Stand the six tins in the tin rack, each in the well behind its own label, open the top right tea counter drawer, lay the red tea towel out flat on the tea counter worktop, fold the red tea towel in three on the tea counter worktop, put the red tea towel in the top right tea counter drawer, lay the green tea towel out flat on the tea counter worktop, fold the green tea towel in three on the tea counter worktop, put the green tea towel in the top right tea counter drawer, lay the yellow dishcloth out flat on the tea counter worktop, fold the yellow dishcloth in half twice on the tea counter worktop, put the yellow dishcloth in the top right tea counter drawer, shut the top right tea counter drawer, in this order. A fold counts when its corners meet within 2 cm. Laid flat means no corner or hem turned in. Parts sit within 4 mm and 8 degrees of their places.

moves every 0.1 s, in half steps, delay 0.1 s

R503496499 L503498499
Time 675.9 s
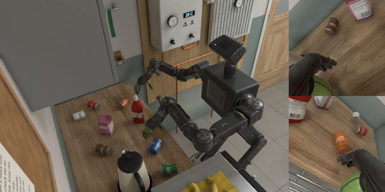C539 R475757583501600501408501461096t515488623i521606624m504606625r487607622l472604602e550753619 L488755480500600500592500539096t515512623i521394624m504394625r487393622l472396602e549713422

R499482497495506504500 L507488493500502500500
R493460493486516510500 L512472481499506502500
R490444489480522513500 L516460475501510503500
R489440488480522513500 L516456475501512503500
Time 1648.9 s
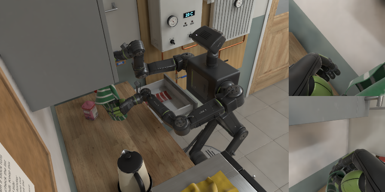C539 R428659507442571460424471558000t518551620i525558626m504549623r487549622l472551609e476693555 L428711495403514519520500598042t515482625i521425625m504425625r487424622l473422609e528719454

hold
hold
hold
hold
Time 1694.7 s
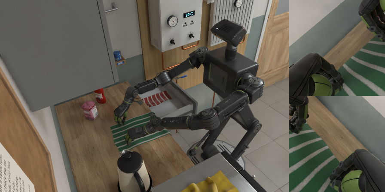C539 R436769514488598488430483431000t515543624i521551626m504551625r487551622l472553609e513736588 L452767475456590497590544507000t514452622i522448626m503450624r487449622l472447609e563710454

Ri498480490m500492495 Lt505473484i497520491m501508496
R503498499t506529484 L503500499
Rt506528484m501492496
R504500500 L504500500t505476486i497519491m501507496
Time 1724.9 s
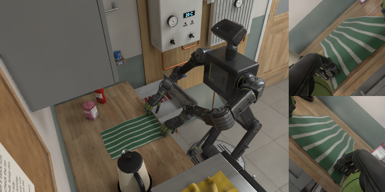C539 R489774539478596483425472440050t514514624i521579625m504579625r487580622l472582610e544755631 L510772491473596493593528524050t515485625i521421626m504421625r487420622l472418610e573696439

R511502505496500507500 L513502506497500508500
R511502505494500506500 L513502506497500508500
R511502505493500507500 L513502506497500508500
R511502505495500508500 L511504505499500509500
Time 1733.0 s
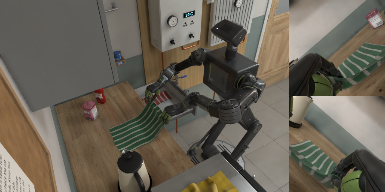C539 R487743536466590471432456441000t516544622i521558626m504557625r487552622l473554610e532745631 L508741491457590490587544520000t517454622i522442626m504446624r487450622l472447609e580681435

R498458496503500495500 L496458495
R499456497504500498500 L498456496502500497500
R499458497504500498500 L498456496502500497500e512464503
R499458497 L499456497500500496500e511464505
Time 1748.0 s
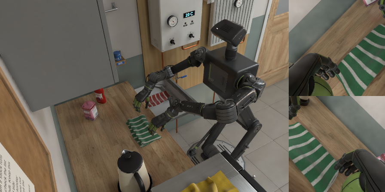C539 R472756532488599490426484435051t515514624i521579625m504580625r487580622l473582610e522743617 L493756483484599497597516520049t514485625i521421625m504421625r487420622l472418609e576684438

hold
R504498500
hold
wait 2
R487502518501496498500 L509500489501504498500
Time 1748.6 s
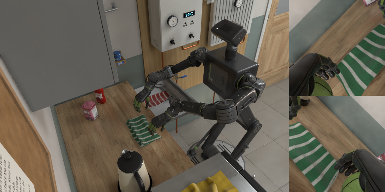C539 R472756532488599490426484435051t515514624i521579625m504580625r487580622l473582610e522743617 L493756483484599497597516520049t514485625i521421625m504421625r487420622l472418609e576684438

R471504536501490498500 L517502480501506498500
R464504543501490498500 L520504475501506498500
R464506543501490498500 L520504475499506497500
R464506543503490499500 L520504472499506497500
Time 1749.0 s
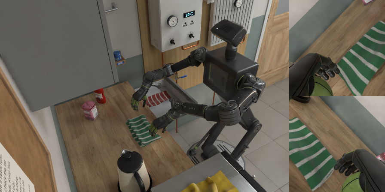C539 R466758539490599490430486430051t515514624i521579625m504580625r487580622l473582610e523740623 L496757479486599498598515516049t514485625i521421625m504421625r487420622l472418609e580684434

R466504543503490499500 L519504474501504498500
R465504542501490498500 L519506474501504498500
R465506542501490498500 L520506475499506497500e520494487
R465506542500490500500 L520504475500506496500
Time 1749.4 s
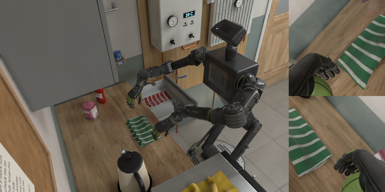C539 R458760549492599491435488425051t515514624i521579625m504580625r487580622l473582610e523736627 L500758473487599498598513513049t514485625i521421625m504421625r487420622l472418609e585684430

R466506543503490499500 L519502474502506497500
R465506544503490499500 L519504474501506498500
R468504539501490498500 L518504476501506498500
R481500523 L512502484
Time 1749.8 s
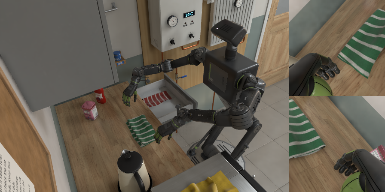C539 R450761558494599491441489420051t515514624i521579625m504580625r487580622l473582610e522734628 L504759468489599499599511508049t514485625i521421625m504421625r487420622l472418609e590684427

hold
hold
hold
R525498490503504499500 L504498517499498497500
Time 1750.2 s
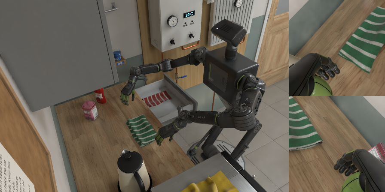C539 R448762560494599491443489419051t515514624i521579625m504580625r487580622l473582610e521734628 L504760467490599500599510507049t514485625i521421625m504421625r487420622l472418609e591684426

R546498479504508498500 L505498534500494496500
R554498475505508496500 L505498541500494496500
R551498475505508496500 L503500537500494493500e466492524
R547500473505508496500 L502502534500494493500e469490523
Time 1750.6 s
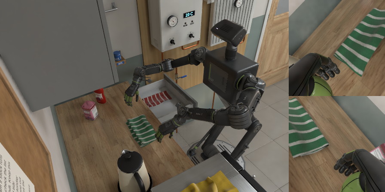C539 R458762555496600495438493422051t515514624i521579625m504580625r487580622l473582610e523735630 L505760474494600499599506511049t514485625i521421625m504421625r487420622l472418609e586683430

R545500474505510496500 L502502532501494494500
R543500473505510496500 L503502530500494496500
R543498473505508496500 L503502525500494496500
R541500472505508496500 L502504523501496494500
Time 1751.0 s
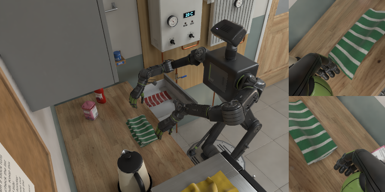C539 R467762550499600498432498426051t515514624i521579625m504580625r487580622l473582610e523737629 L505761481498600500599502516049t514485625i521421625m504421625r487420622l472418609e580683434

R537498471505508496500 L499504521501496494500
R534500472505508496500 L499506521501494494500
R531500472505508496500 L499506516501494494500
R530502471505508496500 L499508513500496496500
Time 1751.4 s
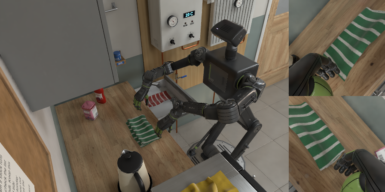C539 R474763544502600502428503431051t515514624i521579625m504580625r487580622l473582610e522739624 L505763485504600501598496520049t514485625i521421625m504421625r487420622l472418609e576683437

R529504469505508496500 L498510511499496497500
R527512468504506498500 L497518508
R525522468502504501500 L499522506
R518532478500502500500 L501524503500500500500e491510506
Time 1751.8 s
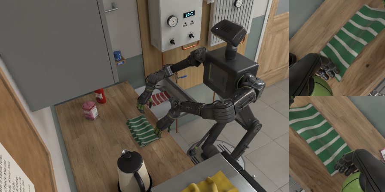C539 R479766537504600504425505435051t515514624i521579625m504580625r487580622l473582610e522742618 L504767487505600501597495522049t514485625i521421625m504421625r487420622l472418609e574686440

R512534489500502500500 L502518501
R505522496 L503510499
hold
hold
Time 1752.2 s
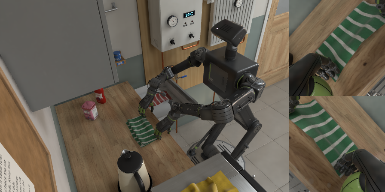C539 R480771536504600504424505435050t515514624i521579625m504579625r487580622l473582610e523744617 L504769487505600501597495522049t514485625i521421625m504421625r487420622l472418609e573687440

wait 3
L503500499
Rm499500500
hold
hold
R510500504 L511500502
R516500508499500502500 L517500506
R518500509m501500500 L521500508499500502500
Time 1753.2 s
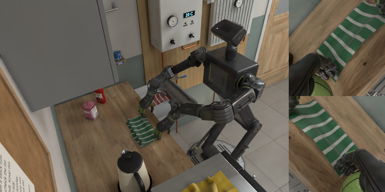C539 R481771536503600504424505435051t515514624i521579625m503579625r487580622l473582610e524744619 L505769487505600501598495522050t514485625i521420625m504421625r487420622l472418609e573687440

R519500507499500502500 L520500510
R518500509 L518500509
R518500509497500501500 L518500509502500501500
R518500509 L518502509501500503500i500501501
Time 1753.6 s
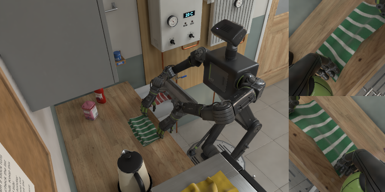C539 R485771538502600503424503435051t515514624i521580625m504580625r487580622l473582610e526745622 L508769489504600500598496522050t514485625i521420625m504421625r487420622l472418609e574687439

R521500508 L520502510
R520500510499500502500i500499501 L520502510
R518500509m500499501 L521502508500500500500i500502500
R519500507 L521502508
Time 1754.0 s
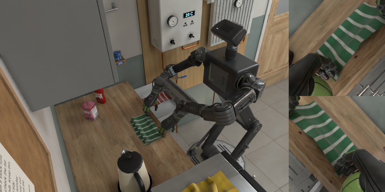C539 R488771540501600501424501435051t515514624i521580626m504580625r487580622l473582610e528745625 L511769491502600500598498522050t515485625i521419626m504421625r487420622l472418609e574688438

R519502507500500500500 L520502510500500500500i500503499e500498500
R518502509499500502500e506494518 L518502509499500502500e499498502
R518502509m499500499 L518502509e499500502
Ri500499499
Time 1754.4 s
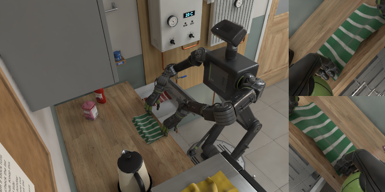C539 R492771542500600500424500435050t515514624i521579626m504579626r487580622l473582610e529744629 L515770493500600500598500522049t515485625i521421625m504421625r487420622l472418609e574688438

R506502501 L506500501
hold
hold
hold
R502488501499500502500m501501501 L503490499501500503500
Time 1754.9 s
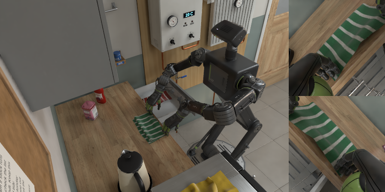C539 R492771542500600500424500435050t515514624i521579625m503579625r487580622l473582610e529745629 L516770494500600500598500522049t515485625i521421625m504421625r487420622l472418609e574688439

R502476501497500505500 L503480499500500507500
R501478498494500506500 L501480498498500511500i500499500
R499490497493500507500i500501500 L499490497498500511500
R499496497493500507500 L498498496498500511500
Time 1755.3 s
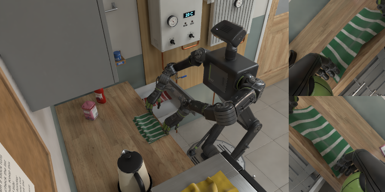C539 R492768542497600497424495435050t515514624i521579625m504580626r487580622l473582610e530744630 L516767493495600499597505522049t515485625i521422625m504421625r487420622l472418609e576688437

R497498498495500508500 L497500498498498511500
R497498498495500508500 L495500497496498510500
R498498496492502509500 L495498497496500510500
R498498496492502509500 L495498497498500511500
